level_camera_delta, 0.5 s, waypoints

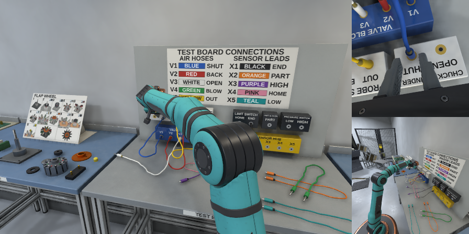R -81 358 1064, 19 64 74, -97 0 25, 27. Base. Camera 563, 0 33 95, 100 1 0

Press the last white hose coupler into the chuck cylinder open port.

R496489483500500500500
